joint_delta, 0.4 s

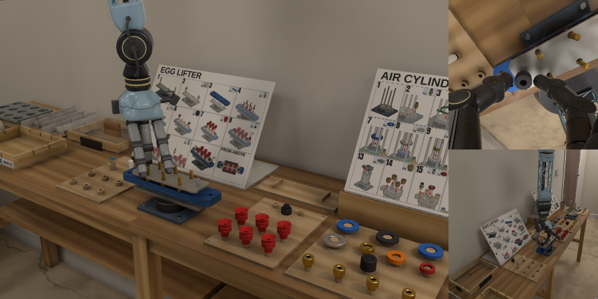R joints -16 71 -9 106 66 9 73, 612 86 901, 0 0 -100, -57 -82 0, 29, tips 0 -27 176, 30 124 157, 0 25 179, -30 124 157. Torso joints 867. Base. Camera -279 -722 1381, 79 50 -36, 53 -85 -1

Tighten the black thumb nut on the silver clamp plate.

R533497536501380474331499t500500500i500500500m500500500r500500500 B500500500
